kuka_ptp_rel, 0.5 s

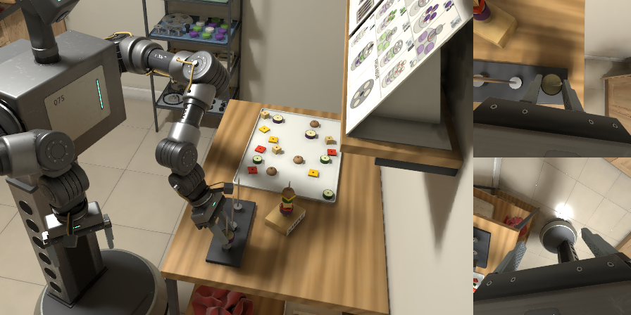R joints 131 47 -119 133 -74 21 -153, 403 -310 224, 0 0 -100, -57 -82 0, 110. L joints 103 -9 -123 90 -65 -18 18, 596 8 80, 54 9 -84, 16 -99 0, 39. Torso joints 779. Base. Camera 1005 -741 1053, -35 69 -63, 88 48 3

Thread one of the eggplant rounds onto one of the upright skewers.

R: PTP_REL {A1 -0.07, A2 0.05, A3 -0.05, A4 -0.02, A5 0.02, A6 -0.09, A7 -0.06}
L: PTP_REL {A1 -4.20, A2 0.23, A3 0.47, A4 -2.27, A5 -0.38, A6 -3.21, A7 -1.82}
L: GRIP(0.0)
